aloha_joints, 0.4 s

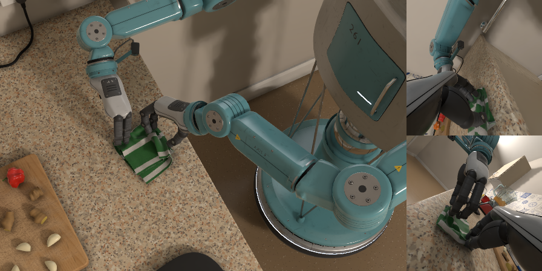R joints 62 12 -16 40 81 -79 -89, 630 -124 923, 17 40 -90, 9 90 42, 0, tips 15 39 126, 22 51 126, 3 49 126. L joints 87 10 -95 82 56 -41 11, 553 -88 935, 32 2 -95, -34 94 -10, 37, tips 15 -21 124, 21 -73 125, 4 -73 126. Torso joints 316. Camera 788 434 2094, -24 -37 -90, -88 47 4
[1.512, 0.176, -1.665, 1.424, 0.973, -0.715, 0.184, 0.39, 0.015, -0.021, 0.124, 0.021, -0.073, 0.125, 0.004, -0.073, 0.126, 1.082, 0.204, -0.282, 0.690, 1.415, -1.383, -1.548, 0.00, 0.015, 0.039, 0.126, 0.022, 0.051, 0.126, 0.003, 0.049, 0.126, 0.316]

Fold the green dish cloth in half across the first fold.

[1.477, 0.159, -1.675, 1.375, 0.960, -0.680, 0.165, 0.39, 0.015, -0.021, 0.124, 0.021, -0.073, 0.125, 0.004, -0.073, 0.126, 1.083, 0.203, -0.282, 0.687, 1.415, -1.383, -1.550, 0.00, 0.016, 0.056, 0.120, 0.020, 0.040, 0.121, 0.004, 0.043, 0.123, 0.316]
